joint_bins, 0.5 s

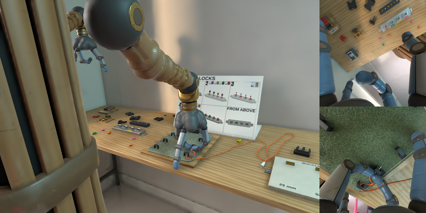R joints 16 -14 -9 84 -3 -67 97, 404 -262 16, 5 -1 -100, -25 -97 0, 1, tips 0 -10 162, 129 0 170, 0 10 162, -129 0 170. L joints 8 9 4 106 -1 -115 78, 578 341 344, 0 0 -100, 0 -100 0, 195, tips 0 110 179, 144 0 159, 0 -110 179, 26 0 114. Torso joints 726. Base. Camera -325 -431 419, 89 36 -27, 36 -93 -8

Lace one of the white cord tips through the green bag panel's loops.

128 130 127 126 128 127 129 0 128 128 128 129 128 128 128 128 128 127 128 127 128 128 128 128 128 128 128 255 128 128 128 128 128 128 128 128 128 128 128 128 128 128 128 128
